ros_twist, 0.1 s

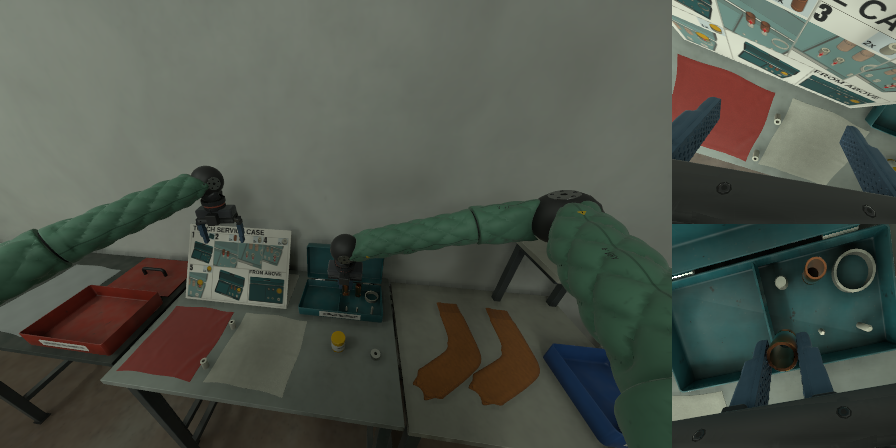R 747 -64 121, 25 -5 -97, -18 -98 1, 24. L 819 352 285, 0 0 -100, 0 -100 0, 110. Camera 157 -1 713, 87 -4 -49, -5 -100 0

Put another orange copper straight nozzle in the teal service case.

right_twist: {linear: {x: 0.106, y: -0.026, z: -0.022}, angular: {x: 0.00, y: 0.00, z: 0.00}}
right_gripper: {position: 0.000}
left_twist: {linear: {x: 0.000, y: 0.000, z: 0.000}, angular: {x: 0.00, y: 0.00, z: 0.00}}
left_gripper: {position: 0.110}
